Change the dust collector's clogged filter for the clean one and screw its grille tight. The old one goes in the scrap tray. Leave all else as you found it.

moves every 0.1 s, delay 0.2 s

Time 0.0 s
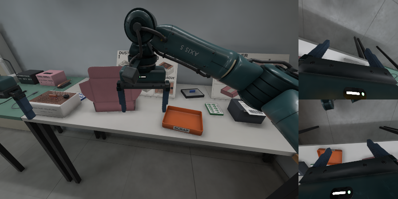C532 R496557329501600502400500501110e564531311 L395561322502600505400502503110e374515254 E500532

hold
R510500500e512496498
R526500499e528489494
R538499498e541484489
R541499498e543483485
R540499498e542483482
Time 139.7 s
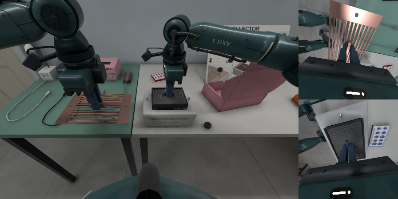C542 R523570343502600499501501600005e587524309 L460555313505600498503502600011e394518296 E500542

R499502499
R499503499
R499503499
R500503500
R500503500
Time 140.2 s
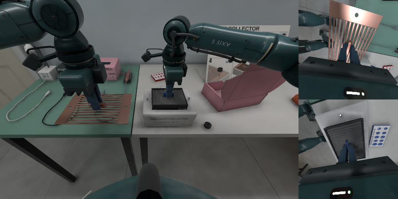C542 R523571343502600499501501600005e587524309 L460555313505600498503502600011e394518296 E500542

R500503500
R500503500
R500503500
R500503500
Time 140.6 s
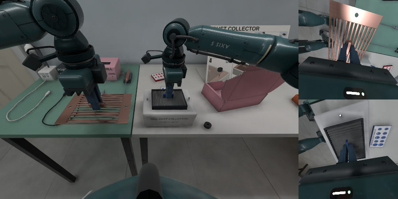C542 R523572343502600499501501600005e587525309 L460555313505600498503502600011e394518296 E500542

R500503500
R500503500
R500504500
R500505500
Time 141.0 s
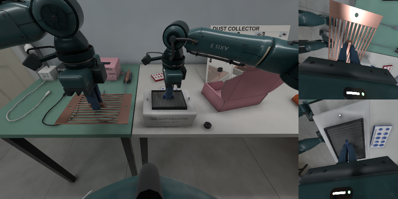C542 R523573343502600499501501600005e587526309 L460555313505600498503502600011e394518296 E500542

R500506500
R500505500
R500505500
R500505500
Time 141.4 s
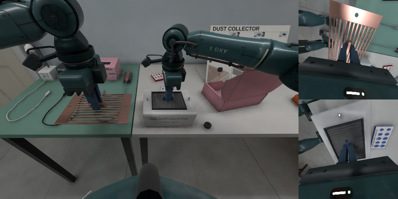C542 R523576343502600499501501600005e587527309 L460555313505600498503502600011e394518296 E500542

R501506500
R501506500
R500506500
R500505500
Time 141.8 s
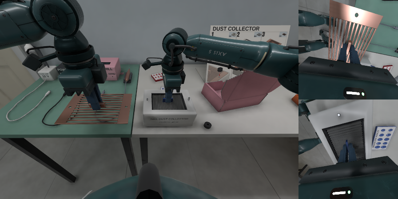C542 R523578343502600499501501600005e588528309 L460555313505600498503502600011e394518296 E500542

R500503500
R500502500
R500502500
R500502500
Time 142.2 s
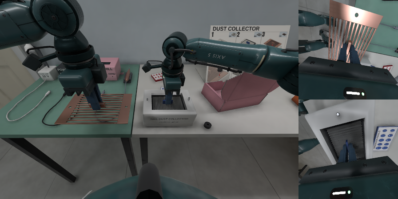C542 R523580343502600499501501600005e588529309 L460555313505600498503502600011e394518296 E500542

R500502500
R499503500
R499503500
R500500500
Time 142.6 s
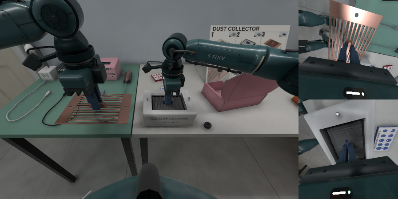C542 R523581343502600499501501600005e588529309 L460555313505600498503502600011e394518296 E500542

hold
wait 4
R500500500500500500519
hold
hold
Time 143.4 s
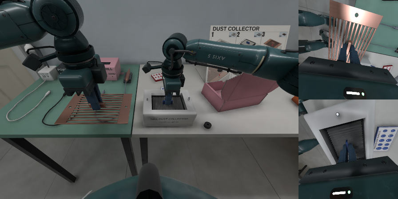C542 R523581343502600499501501600005e588529309 L460555313505600498503502600011e394518296 E500542

hold
R500499500
R500493500
R500486500
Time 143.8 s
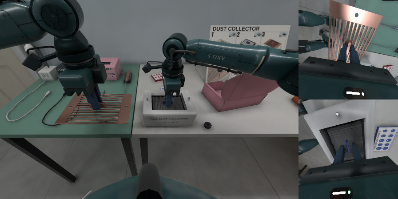C542 R523581343502600499501501600024e588529309 L460555313505600498503502600011e394518296 E500542

R500482500
R500482500
R500482500
R500483500
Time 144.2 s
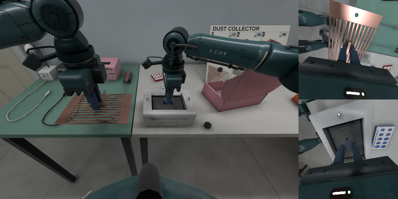C542 R523576343502600499501501600024e588527309 L460555313505600498503502600011e394518296 E500542

R500489500
hold
hold
R507497497499492500516
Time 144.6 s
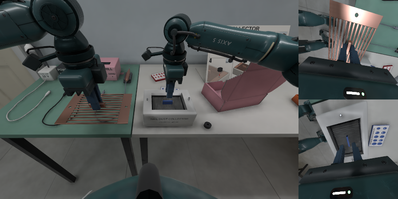C542 R523569343502600499501501600024e587524309 L460555313505600498503502600011e394518296 E500542

R514494495499485500500
R518492494500482500500
R517492494500482500500
R517492493500482500500
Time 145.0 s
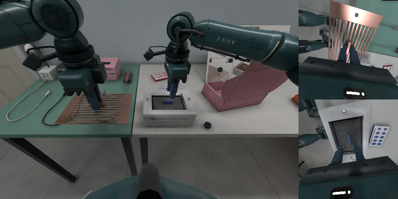C542 R526568342502600498491502600037e590524308 L460555313505600498503502600011e394518296 E500542

R517492494500482500500 L502500501
R516496493500482500500 L511500506
R514499493500483500500 L520501511
R513501493499484500500 L526502513
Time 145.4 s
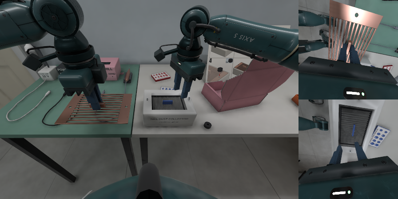C542 R533565340502600499464501593040e596524304 L460555313505600498503502600011e394518296 E500542

R513501493499484500500 L527503513
R513502493500484500500 L526503513
R512502493500484501500 L526502513
R512501493500484501500 L526502513
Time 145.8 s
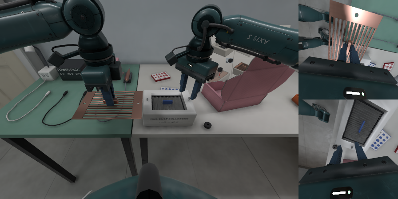C542 R538565337502600499443502582040e601525301 L470556318505600497503502600011e403517303 E500542

R513500494500484500500 L525502513
R513501493500484500500 L525502513e525496510
R513501493500484500500 L526502514
R513500493500484500500 L526502514
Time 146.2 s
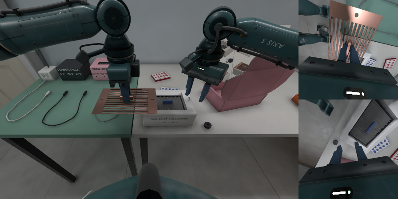C542 R543565335501600500425501566040e607527298 L481557324505600497503502600011e414517309 E500542

R513500494499484500500 L525503514
R513500493499484500500 L526503515
R513501493500484500500 L527503515
R513502493500484500500e511500489 L527502515
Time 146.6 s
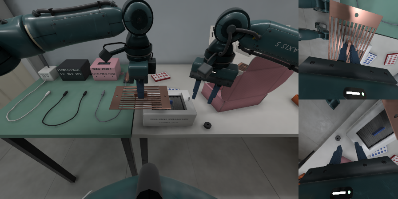C542 R548565332501600500411501546040e611528294 L492559330505600497503502600011e425517312 E500542

R513502494500484500500 L527501514
R513501494500484500500 L527501513
R512501494500485500500 L525502512
R509504496500490500500 L521505509e523500500
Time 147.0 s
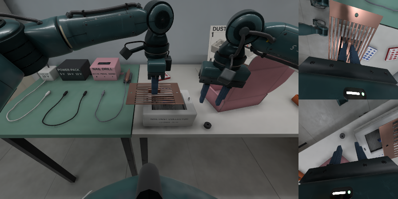C542 R553566329501600501403500524040e616529289 L504560336505600497503503600011e438518315 E500542

R505508498500494500500 L516509505
R503510499500497500500 L514510503
R502511498500498500500 L513510502
R503510498500498500500 L508509501
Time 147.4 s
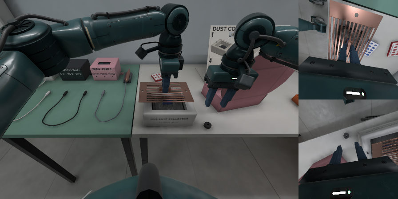C542 R557568327500600501400500508040e619530286 L513562339505600497503502600011e448518315 E500542

R503510499500498500500 L502508500
R503510499500497500500 L499507499
R503509499 L499506499
R502506499500499500500
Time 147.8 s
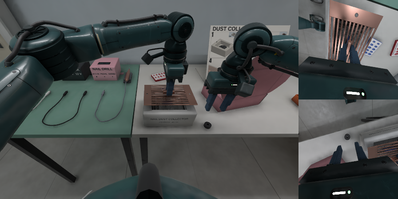C542 R558572327500600501400500504040e620532285 L516566340505600498503502600011e452520315 E500542

L500501500
hold
hold
L500500499
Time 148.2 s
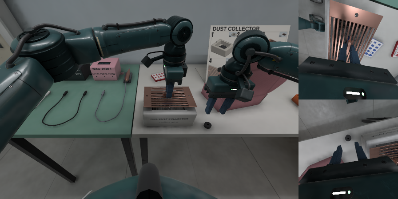C542 R559575326500600501400500502040e621533284 L516568340505600498503502600011e451521315 E500542

L501500498
L501501498
hold
L500502499
L500502499
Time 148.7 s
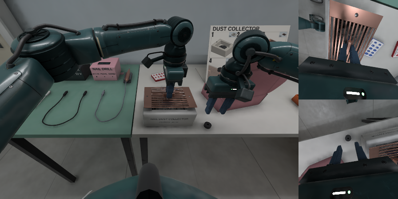C542 R559575326500600501400500502040e621533284 L516568339505600498503502600011e451522315 E500542

L500503500
hold
L500502500
L500502500
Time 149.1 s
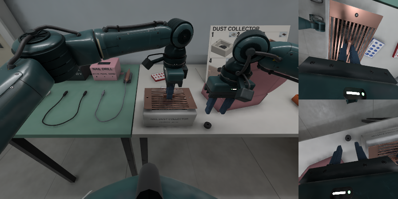C542 R559575326500600501400500502040e621533284 L517569339505600498503502600011e451522315 E500542

L500502500
L500501500
L500502500
L500502500
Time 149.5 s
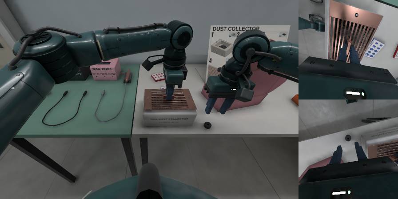C542 R559575326500600501400500502040e621533284 L517570339505600498503502600011e451523315 E500542

L500502501
L500502501
L500502500
L500502500
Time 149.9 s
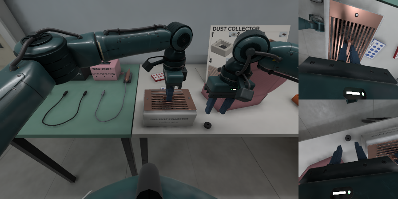C542 R559575326500600501400500502040e621533284 L517571339505600498503502600011e451523316 E500542

L500502500
L500502500
L500502500
L500502499
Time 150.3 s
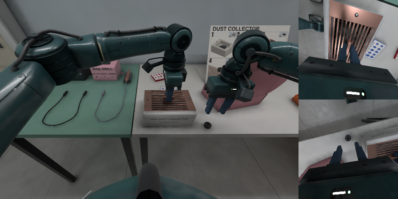C542 R559575326500600501400500502040e621533284 L517572339505600498503502600011e451524316 E500542

L500502499
L500503499
L500500500
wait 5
L500500500500500500521
hold
